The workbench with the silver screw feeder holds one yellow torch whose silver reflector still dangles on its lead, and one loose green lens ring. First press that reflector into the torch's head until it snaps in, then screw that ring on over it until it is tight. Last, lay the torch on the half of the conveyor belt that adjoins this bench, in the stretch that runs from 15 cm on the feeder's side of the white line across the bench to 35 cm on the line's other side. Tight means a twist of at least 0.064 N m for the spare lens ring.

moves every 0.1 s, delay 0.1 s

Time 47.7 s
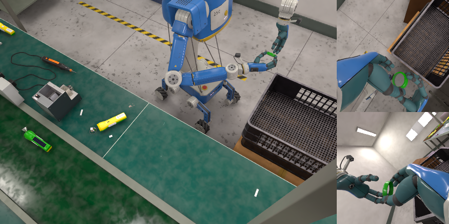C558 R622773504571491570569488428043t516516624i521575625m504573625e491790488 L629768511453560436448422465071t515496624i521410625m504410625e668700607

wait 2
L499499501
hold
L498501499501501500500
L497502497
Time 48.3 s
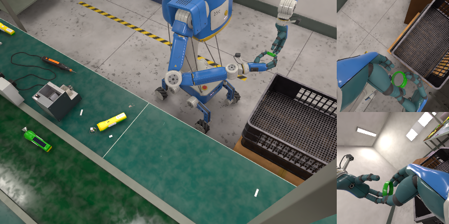C558 R622773505571491570569488428043t516516624i521575625m504573625e490790488 L629768511453560435448422465071t515496624i521410625m504410625e668700607

L496504495502501499500
L496505495e498498488
L496505495
L497503496501501500500
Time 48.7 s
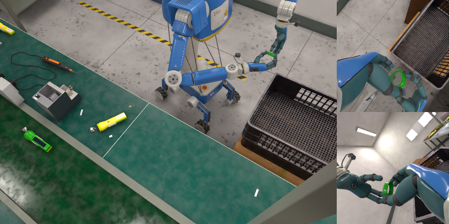C558 R623773505571491570569488428043t516516624i521575625m504573625e490790488 L627770509453562437447423464071t515496624i521410625m504410625e667699603

L498501497
L498500499
L498500500500500499500
hold
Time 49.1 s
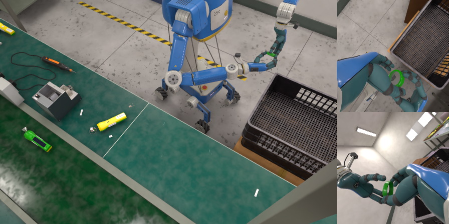C558 R622773505571491570569488428043t516516624i521575625m504573625e490790488 L627771508453563438447424463071t515496624i521410625m504410625e667700601

hold
hold
Lt500495500i500506500m500505500
hold
Li500506500m500505500
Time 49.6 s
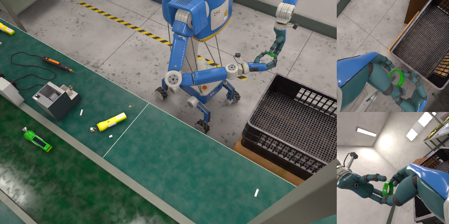C558 R622773505571491570569488428043t516516624i521575625m504573625e490790488 L627771508453563438446424463064t515493624i521414625m504414625e667700601

Lt500496500i500506500m500505500
Lt500496500i500505500m500505500
Lt500496500i500505500m500505500
Lt500496500i500505500m500505500
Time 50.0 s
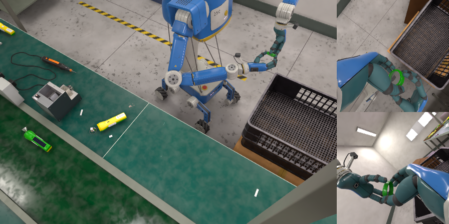C558 R622773505571491570569488428043t516516624i521575625m504573625e490790488 L627771508453563438446424463054t515489624i521420625m504419625e667700601

Lt500496500i500505500m500505500
Lt500496500i500505500m500505500
Lt500501500i500499500m500505500
Lt500496500i500502500m500501500
Lt500488499i500507499m500503499
Lt501479497i500512498m500505498
Li500512498m500506498
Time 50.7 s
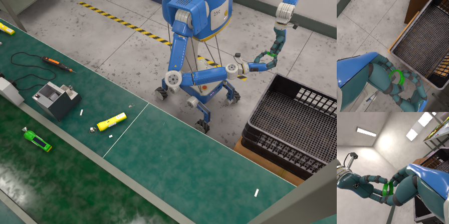C558 R622773505571491570569488428043t516516624i521575625m504573625e490790488 L627771508453563438446424463045t516484625i521425625m504424625e667700601

Lt501479496i500514498m501509498
Rt500514498i499493499m501492497
Rt500505499i500498499m500497499
Rt500499500i500501500m500501500
Rt500497500i500503500m500503500
Rt500495500i500505500m500506500
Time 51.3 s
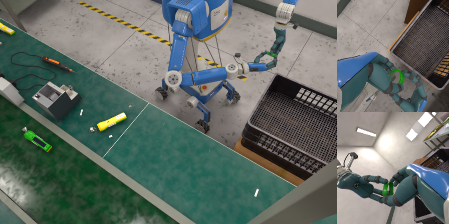C558 R622773505571491570569487428046t516514624i521577625m504573625e490790488 L627771508453563438446424463045t516484625i522425626m504424626e667700601

Rt500490500i500512500m500515500
Rt500493500i500509500m500514500
Rt500497500i500505500m500508500
hold
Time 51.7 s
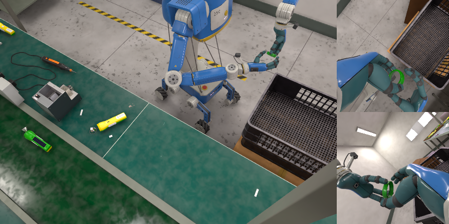C558 R622773505571491570569488428066t515506624i521587625m504588625e490790488 L627771508453563438446424463045t516484625i522425626m504424625e667700601

Rm500499500
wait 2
R498499499 L499498501
R492502492
R485506483499500501500 L499497502
R475507472494498502500 L501495504
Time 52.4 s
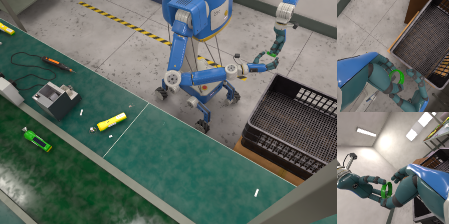C558 R620775502571491570569488428065t515507624i521587625m504587625e488790490 L627771508453563438446424463045t516484625i522425626m504424625e667699601

R470504466487496503500e474482493 L504491507
R472498469477494505500e477465476 L508484512501500500500
R480492477471492506500e485451463 L511476514502500499500
R486487485466491507500e492442458 L515468512509499494500
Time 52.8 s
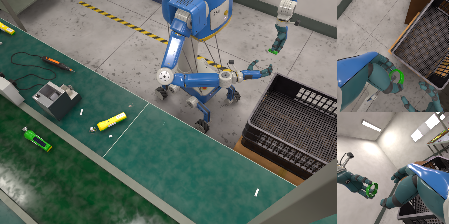C558 R610776491566514574575476438065t515507624i521587625m504587625e479779483 L629766511453564439446425462045t516484625i522425626m504424625e667697606

R489486489466491508500e496438461 L517463508516499490500
R490486491466491508500 L516462502521499487500
R491486492466491508500 L514464498522499486500
R492486493466491508500 L513467496522498485500
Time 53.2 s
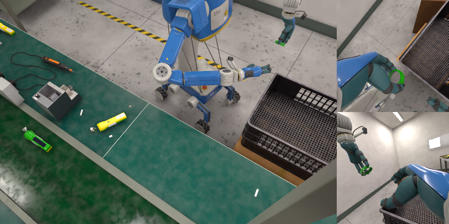C558 R605772487554553566584463461065t515507624i521587625m504587625e477756470 L636754513466582455437444447045t516484625i522425626m504424625e662688599

R493487495465491508500 L513469495523498485500
R495488497466491508500 L513470496523498485500t502479496i498513497e472478457
R496490500466491508500 L512471496522499486500e466474459
R498491503466491508500 L512473496520499487500e463474464
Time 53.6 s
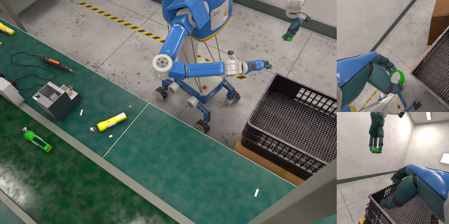C558 R603770484539583541592462489065t515507624i521587625m504587625e480736464 L642743512484597481430475433045t516484625i521425625m504424625e651679584

R500493507466491508500 L510477497517499488500e466480469
R505496511465491508500 L508483499513499491500e473487476
R508498514465491508500 L506488500509499493500e481492483
R510500515465492508500 L504494501e489496490
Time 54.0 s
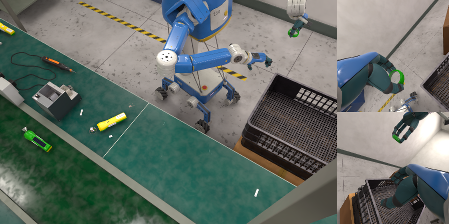C558 R603769486525597504596475515065t515507624i521587625m504587625e488729461 L645737511497600499429497430045t516484625i521425625m504424625e640673575

R510501516466492507500 L502497502502500498500
R509502515470493506500 L501499502
R508502513475493506500
R506501510481495505500
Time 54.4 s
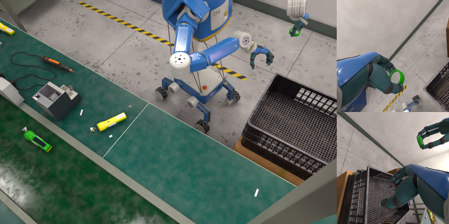C558 R607770490516593468595494530065t515507624i521587625m504587625e503730457 L646736511499600501429500430045t516484625i521425625m504424625e639672574

R504500507487497503500
R501500504493498501500
hold
hold
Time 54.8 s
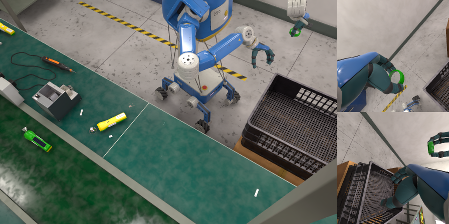C558 R608770491515589457594501534065t515507624i521587625m504587625e509730457 L646737511499600500429500430045t516484625i521425625m504424625e639672574

R500498502
hold
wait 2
R500499502 L500498502
hold
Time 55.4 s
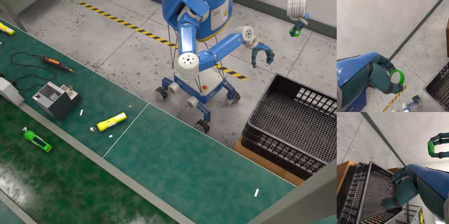C558 R608770491515589457594500534065t515507624i521587625m504587625e509730457 L646736511499600500429500430045t516484625i521425625m504424625e639672574

R501499502 L501499502
hold
R500498502 L500499502
hold
B501500499
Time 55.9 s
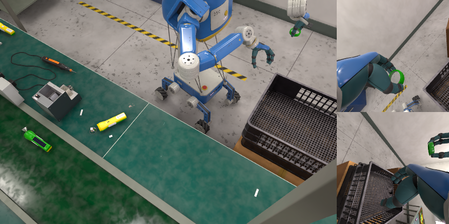C558 R608770491515589457594500534065t515507624i521587625m504587625e510730457 L646737511499600500429500430045t516484625i521425625m504424625e639672574

B502498494
B505496486
B508494478
B511492470
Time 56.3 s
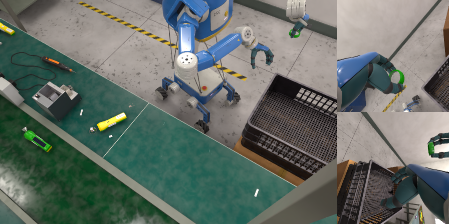C558 R605770487513589457595501531065t515507624i521587625m504587625e505730455 L644736506499600500426499432045t516484625i521425625m504424625e639672569

B513489463
B516487455
Lt500479496i500513497m500508498 B518486449
B520484442
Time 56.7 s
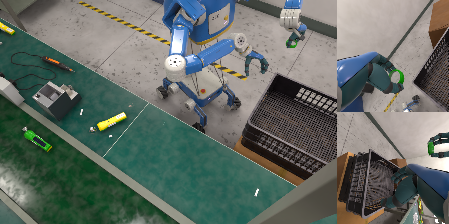C558 R592770471508589455598501519065t515507624i521587625m504587625e489730453 L633736485499600500419500442045t516484625i521425625m504424625e636672548

B522482436
B524480430
B526479426
B527477422
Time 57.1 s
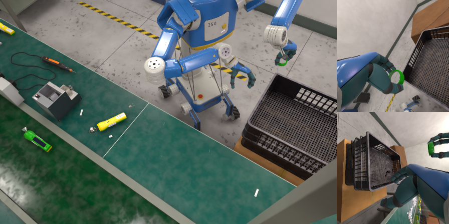C558 R569770451499589455600501500065t515507624i521587625m504587625e464730452 L612737457499600501409500459045t515484625i521425625m504424625e626672518

B528476418
B529475416
B530475414
B530474411
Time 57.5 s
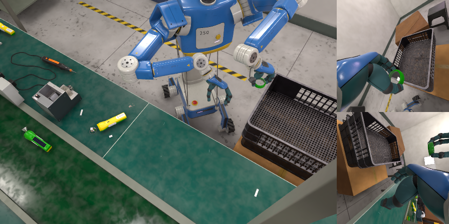C558 R535770432489589456597501476065t515507624i521587625m504587625e434730458 L578736427500600501402500481045t515484625i521425625m504424625e607672484

B530474410
B530474412
B530474411
B529474413
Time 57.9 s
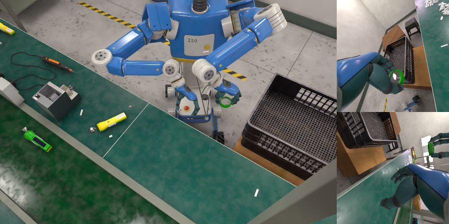C558 R495770421478589461588501452065t515507624i521587625m504587625e404730472 L536737406500600501400500507045t515484625i521425625m504424625e578672453

B529475416
B529476417
B527478421
B525479426
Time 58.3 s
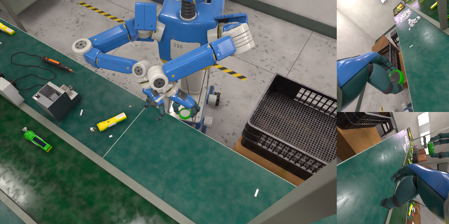C558 R457770421469589467574500433065t515507624i521587625m504587625e380730492 L492737396500600501405500530045t515484625i521425625m504424625e545672433

B524480430
B522481436
B521483441
Lt502479496 B518485448
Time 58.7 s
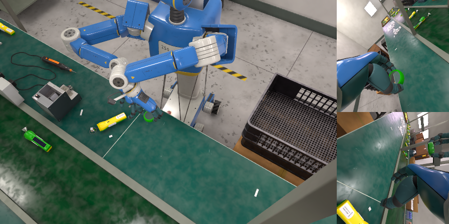C558 R427770427464589473560500420065t515507624i521587625m504587625e365730511 L457736397500600501412500547045t515484625i521425625m504424625e516672422

B516488454
L504498500500500501500 B513489461
B511492468
B509493476
